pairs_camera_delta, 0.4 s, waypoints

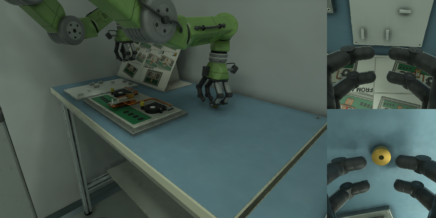R 172 -19 752, -6 93 35, 43 34 -83, 34, tips 18 -25 131, 18 25 131, -18 24 131, -18 -24 130. L -183 -231 1016, 1 92 39, -66 -28 69, 15, tips 18 15 130, 18 -16 131, -18 -15 130, -18 15 130. Base. Camera 283, -1 -92 -39

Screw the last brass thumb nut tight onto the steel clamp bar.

R: position x=+1 y=+14 z=+6 rotation rx=+0.1 ry=+0.0 rz=-0.1 grip=+1 index index_x=+0 index_y=+0 index_z=+0 middle middle_x=+0 middle_y=+0 middle_z=+0 ring ring_x=+0 ring_y=+0 ring_z=+0 | L: position x=+0 y=+0 z=+0 rotation rx=+0.0 ry=+0.0 rz=+0.0 grip=+1 thumb thumb_x=+0 thumb_y=+0 thumb_z=+0 index index_x=+0 index_y=+0 index_z=+0 middle middle_x=+0 middle_y=-1 middle_z=+0 ring ring_x=+0 ring_y=+0 ring_z=+0 | base forward=+0 left=+0 turn_left=+0.0
